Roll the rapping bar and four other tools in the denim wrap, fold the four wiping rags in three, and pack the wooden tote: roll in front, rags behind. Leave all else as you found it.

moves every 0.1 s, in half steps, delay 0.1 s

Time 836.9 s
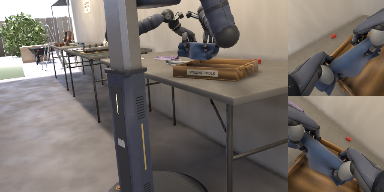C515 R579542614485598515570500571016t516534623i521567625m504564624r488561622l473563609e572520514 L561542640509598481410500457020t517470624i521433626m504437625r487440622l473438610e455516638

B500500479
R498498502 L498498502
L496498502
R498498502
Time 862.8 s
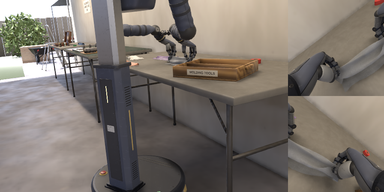C515 R566563708500600507589497545003t517540623i521558625m504558624r487555622l473557609e551516612 L543563751505600495411502455000t517457622i521443625m505443625r488447621l472445609e452505702

R498488500r500499500 L498490500i499509497
R496478498t499512496i499492498m501497499l500499500 L496480498t500490496
R494466498500498498500 L494468496500500498500
R494456496i499491497m500496498r500499499 L492456495r500501500
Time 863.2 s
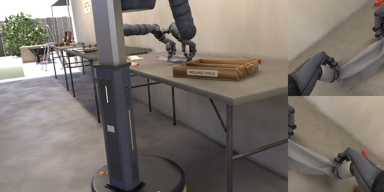C515 R566559708500600507589497545002t517540623i521558625m504557625r487554622l473556609e551516612 L543560751505600495411502455000t516457622i521443625m504443625r488447621l472446609e451505702

R492450499502500498500t500513495r500498499l500499500 L492450495502500498500
R488446499e507494508 L492446495502500498500
R486444497500500498500i500491497r500499500 L492444495
R488442495500500496500 L492444495500500498500
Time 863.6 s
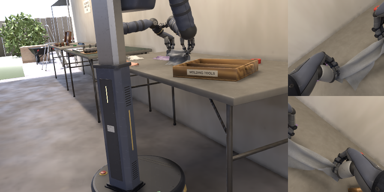C515 R564548708502600508589495545002t517540623i520558625m504557624r487553621l473555609e552516613 L541549750507600496411504455000t516457622i521443625m504444625r488448621l472446609e446505703

R487442493502500496500t500513495 L488442497502500496500
R487440493 L486442495
R485442491502500498500 L485440493500500498500
R485444493502500498500 L487440493500500498500
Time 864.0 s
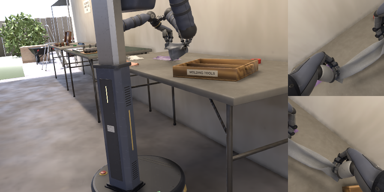C515 R561536706504600509589492545002t517540623i521558625m504557624r487553621l473555609e552515614 L539537749509600497411507455000t516457622i521443625m504444625r488448621l472446609e442504705

R486446495500500496500 L490444495502500498500
R490454497e505492518 L492454497502500498500
R492468497500500498500 L496468498
R496482498 L498482500
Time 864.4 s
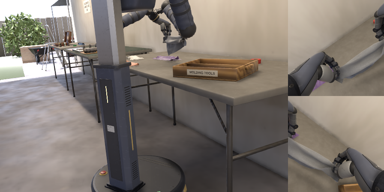C515 R559525705506599509589490545002t517540623i521558625m504557624r487553621l473555609e552514618 L537526748511599498411509455000t516457622i521443625m504444625r488448621l472446609e440502707

hold
hold
hold
R500500498
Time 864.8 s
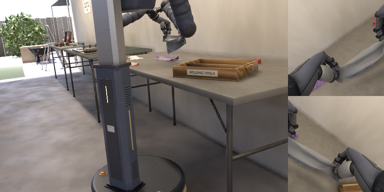C515 R558524705507599509589490545002t517540623i521558625m504557624r487553621l473555609e553513619 L536524748510599498411509455000t516457622i521443625m504444625r488448621l472446609e440502708

hold
hold
hold
hold
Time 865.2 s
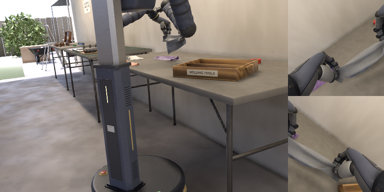C515 R558524705507599509589490545002t517540623i521558625m504557624r487553621l473555609e553513618 L536524748510599498411509455000t516457622i521443625m504444625r488448621l472446609e440502708

hold
B500500497
B500500489
B500500475
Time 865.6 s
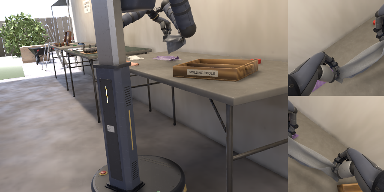C515 R559524704507599509589490545002t517540623i521558625m504557624r487553621l473555609e553513618 L537524747511599498411509455000t516457622i521443625m504444625r488448621l472446609e440502708

R504500498 L502500498 B500500460
L506500496 B500500448
B500500438
B500500431
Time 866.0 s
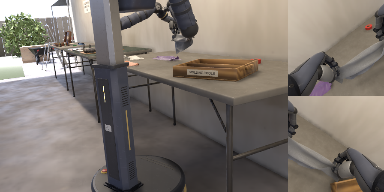C515 R571524693508599508594490533002t517540623i521558625m504557624r487553621l473555609e554513610 L555525738510599497406509467000t516457622i521443625m504444625r488448621l472446609e451502711

R500500498 B500500426
L500498498t500489496 B500500425
L500498498500502498500 B500500427
B500500432
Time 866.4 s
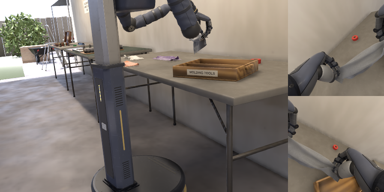C515 R588524669509599506599490512002t517540623i521558625m504557624r487553621l473555609e553513592 L582524717509599495401509488000t517457622i521443625m504443625r488448621l472446609e475502713

L498500502500500500500m500504498l500501500 B500500440
Li499510497 B500500450
B500500463
R498498502 B500500477
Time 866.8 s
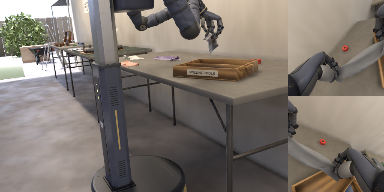C515 R597524649510599505599490495002t516540623i521558625m504557624r487553621l473555609e550513578 L599524697508599493401509505000t517457622i521443626m504444625r488448621l472447609e494502711

L498500504i500510496r500501500 B500500491
R498500504 L496500504m500504498
hold
hold
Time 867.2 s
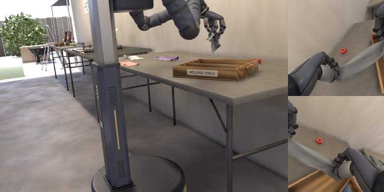C515 R598524646510599504599490493002t516540623i521558625m504557624r487553621l473555609e548513575 L601524694508599493401509508000t517457623i521443626m504444625r488449621l472447609e498502710

hold
hold
R502500494500496500500 L495500492500496500500
R503502490500492500500 L491502483500492500500
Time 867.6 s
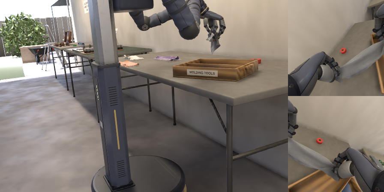C515 R598524646510599504599490493002t516540623i521558625m504557624r487553621l473555609e548513575 L601524694508599493401509508000t517457623i521443626m504444625r488449621l472447609e498502710

R506506477500486500500 L484504467500486500500
R508506469500480502500 L479506453500480502500
R511506461500476502500 L474510444500474502500
R511508459500474502500 L474510442500472502500
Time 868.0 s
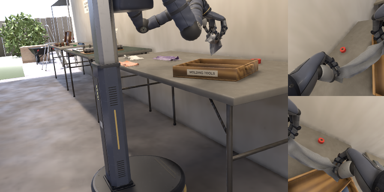C515 R599525641509599505599491505002t516540623i521558625m504557624r487553621l473555609e549514568 L598526686509599494400508495000t517457623i521443626m504444625r488449621l472447609e496505707

R511510459500472502500 L474510444500474500500
R511508461500472502500 L474508444500474500500
R511508461500472500500 L474508444500472502500
R511510461500474500500 L474508444500472502500
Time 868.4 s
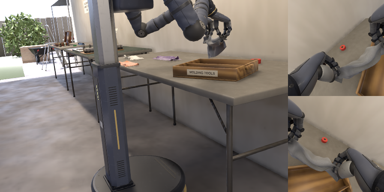C515 R602527633507600507597492525002t516540623i521558625m504557624r487553621l473555609e550514555 L592528674510599495403508475000t517457623i521443626m504444625r488449621l472447609e494512697

R513510459500474502500 L472508444500474502500e499518456
R513510459500472502500 L472508442500474502500e506506477
R511510461500472502500 L472508444500474502500e513498491
R511510461500474502500 L472510446500474502500e513502481
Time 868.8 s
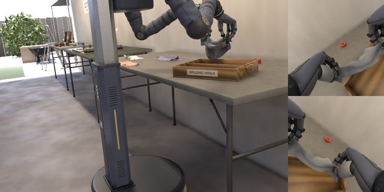C515 R604529624504600507590493544002t517540623i521558625m504557624r487553621l473555609e551511541 L586529662509600497410507456000t516457623i521443626m504444625r488449621l472447609e494515689

R511510463500474502500 L472510444498472502500e509510459
R511510463500474502500 L472510442498472502500
R511508461500474502500 L472510442500474502500
R511508461500472502500 L474510444500474502500
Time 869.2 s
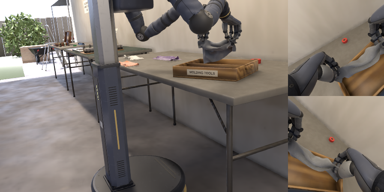C515 R607532616501600508579494560002t517540623i521558625m504557624r487553621l473555609e552506529 L580531650509600498421506439000t516457623i521443625m504444625r488449621l472447609e495517681

R513508463500474500500 L476510446500474502500
R514506467500478500500 L476510450500476502500e509502457
R508504475500484502500 L481506463500484502500e515496479
R505502484500488502500 L488502479500490500500e514496493
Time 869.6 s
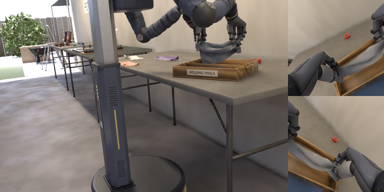C515 R609533608500600508567495574001t517541623i521558625m504557624r487553621l473555609e554500519 L575533639508600500433506426000t516457623i521443625m504444625r488449621l472447609e496519669

Re505486488 L493500490500494500500e508498497
hold
R500500500
hold
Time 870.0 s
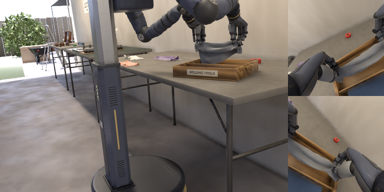C515 R610533607499600508565495576001t517541623i521558625m504557624r487552621l473555609e555497516 L574534637508600500436506423000t516457622i521443625m504444625r488449621l472447609e498518668

L500500500
Lt501488496
hold
L500500500
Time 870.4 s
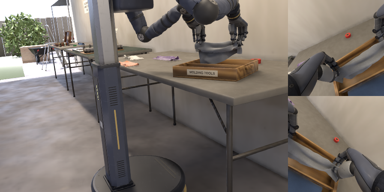C515 R610533607499600508565495576001t517541623i521558625m504557624r487552621l473555609e555497517 L574534637508600500436506424000t516457623i521443625m504444625r488449621l472447609e498518668

hold
hold
Ll500501500
Lm500505498
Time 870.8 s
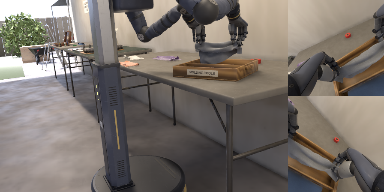C515 R610533607499600508565495576001t517541623i521558625m504557624r487552621l473555609e555497517 L574534637508600500436506424000t516457623i522443626m504444625r488449621l472447609e498518668

hold
hold
Lt501488495
hold
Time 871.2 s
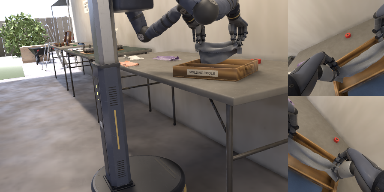C515 R610533607498600508565495576001t517541623i521558625m504557624r487552621l473555609e555497517 L574534637508600500436506424000t516457623i522443626m504444625r488449621l472448609e498518668

hold
hold
hold
hold
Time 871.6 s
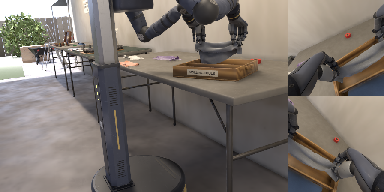C515 R610533607499600508565495576001t517541623i521558625m504557624r487552621l473555609e555497517 L574534637508600500436506424000t516457623i522443626m504444625r488449621l472448609e498518668

hold
hold
hold
hold
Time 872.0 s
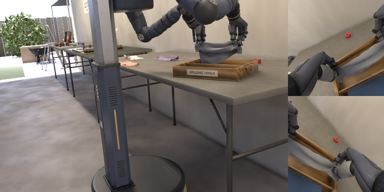C515 R610533607499600508565495576001t517541623i521558625m504557624r487552621l473555609e555497517 L574534637508600500436506424000t516457623i522443626m504444625r488449621l472448609e498518668

R498504500 L498506498
R496510498 L496512496498500502500
R496520496 L493520492
R496526496 L493526492
R496532494 L498530498498502500500
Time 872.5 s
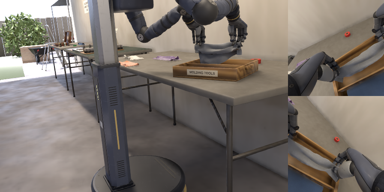C515 R609536607498600507565495576001t517541623i521558625m504557624r487552621l473555609e554497516 L573536637507600499436504423000t516457623i522443626m504444625r488449621l472448609e497518668

R493534492498500500500 L505532508
R494536494 L511528513
R496534498 L513526517
R500534502 L513526519
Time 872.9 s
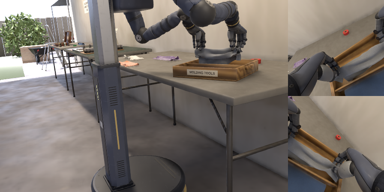C515 R608543605498600507565496576001t517541623i521558625m504557624r487552621l473555609e551499516 L574543637507600499435503424000t516457623i522443626m504444625r488449621l472448609e495519669

R504532504 L515526519
R507530508 L515526519
R507530508 L518526521
R509528509 L516526521
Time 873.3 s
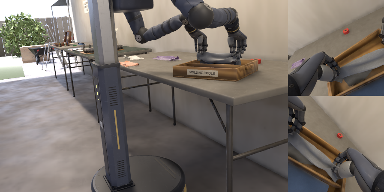C515 R609550606498600507565496576001t517541623i521558625m504557624r487552621l473555609e550501518 L577548641507600499435503424000t516457623i522443626m504444625r488449621l472448609e494519671

R509528511 L516524521
R511526515 L515524519
R513524515 L515526519e507496512
R513524515 L513528519
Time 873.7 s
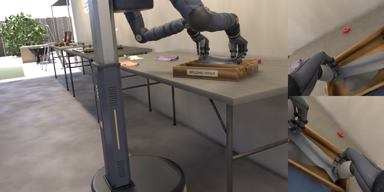C515 R611556609498600507565496576001t518541623i521558625m504557624r487552621l473555609e550503522 L580554645507600499435503424000t516457623i522443626m504444625r488449621l472448609e494519673

R515524515 L513528517500500500500
R513524515 L509526511
R513524513 L504526506
R511522513 L498528498
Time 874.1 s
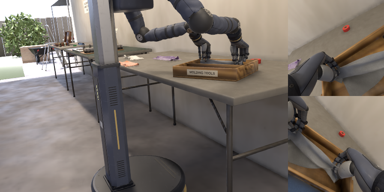C515 R614561612498600507565496576001t518541623i521558625m504557624r487552621l473555609e552505527 L583560649507600499435503424000t516457623i522443626m504444625r488449621l472448609e495518674

R511522511 L493528492
R509522511 L491528491
R509520509 L491526493
R509514507 L494520494
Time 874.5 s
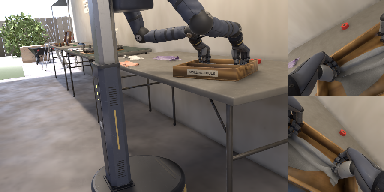C515 R616566615498600507565496576001t518541623i521558625m504557624r487552621l473555609e553507531 L582566648507600499435503424000t516457623i522443626m504444625r488449621l472448609e494519673

R506508506 L496512498
R502504502
hold
hold
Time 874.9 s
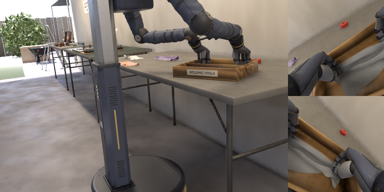C515 R617568616498600507565496576001t518541623i521558625m504557624r487552621l473555609e553507533 L582568647507600499435504424000t516457623i522443626m504444625r488449621l472448609e493519672

hold
L500502500
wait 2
R502502500 L498502498
R502504500 L498504498
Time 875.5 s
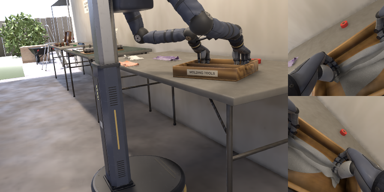C515 R617568616498600507565496576001t518541623i521558625m504557624r487552621l473555609e553507533 L581568647507600499435504424000t516457623i522443626m504444625r488449621l472448609e493519672

R502504500498498502500 L496506498
R500506498 L496506498498498502500
R502506498 L496506498
L498506498
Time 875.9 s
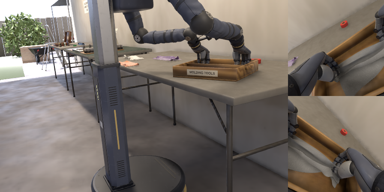C515 R617569616497600506564497577001t518541623i521558625m504556624r487552621l473555609e554507533 L581569647507600498435503424000t516457623i522443626m504444625r488449621l472448609e493520672

L498506498
hold
L498506500
hold
Lt501489495
R500504498t498508497i500494498m501498500r500502500l500502500 L496506498t501494497i499507497m500502499r500498500l500497500
Rt498498500i500499500m500502501r500506500l500506500 L496506496t500503500i499501499m500498500r500493500l500495500
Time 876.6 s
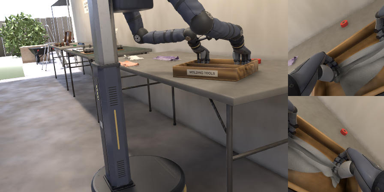C515 R617569616497600506564497577001t518541623i521558625m504557624r487553621l473555609e554507534 L581569647507600498436503423000t516457623i522443625m504444625r488449621l472448609e493520672

R498504496t497489501i500506500m500507501r501508500l499510500 L496506496t499513502i500493500m500492501r500490500l500487500
Rt497491501i500503500m500505500r500508500l500507500 L496504496t499510502i500495500m500495501l500492500
Rt497484501i500510500m500509500r500511500l500510500 L496504496t499517502i500488501m500488501r500491500l500490500
R498502498t497489501i500504500m500503500r500505500l501504500 L496502496t500511501i500494501m500493501r500495500l500496500
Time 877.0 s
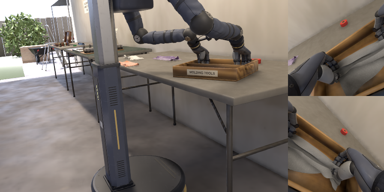C515 R617569615497600506564497577013t516534624i521562625m504562625r488561621l472564609e554507533 L580569646506600498436503423012t515466624i521438625m504439625r488440621l472437609e492520671

Rt498483500i500508500m500508500r500509500l500509500 Lt500517500i500490500m501486500r500490500l500491500
R498504496t498488500i500503500m500503500r500504500l500504500 L498502496t500511500i500499500m501494500r500496500l500496500
Rt499484500i500508500m500509500r500509500l500509500 L498502496t500516499i500493500m500493500r500490500l500490500
R498504496t499489500i500504500m500505500r500504500l500504500 L496502496t500511499i500496500m500499500r500494500l500494500
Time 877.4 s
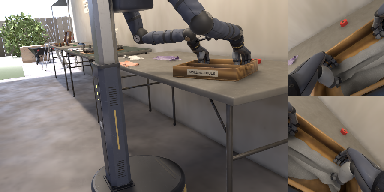C515 R617569615497600506564497577034t514520624i521570625m504569625r487570621l472572609e554507533 L579569645506600498436502423037t515480624i521430626m505427625r488431621l472429609e492520671

Rt500486500i500508500m500508500r500508500l500508500 L496502496t500514499i500492500m499495500r500491500l500491500
R496504498i500505500r500505500l500505500 L498500496m500496500
R496504498t500488499i500508500m500507500r500508500l500508500 L498500496t499510500i500493500m500493500r500493500l500493500
Ri500505500m500505500r500505500 L498500496
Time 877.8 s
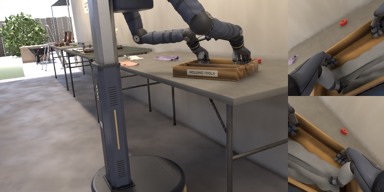C515 R617569614497600506564497577055t514508624i521578626m504578625r487579621l472581609e553507532 L579570644506600498436502423057t516494623i521422626m504422625r488421621l472419610e491520671

R498502498t500495500 Lt499503500
Rt500499501 Lt499500500
Rt500502501 Lt500497501
Rt499503501 Lt500496501
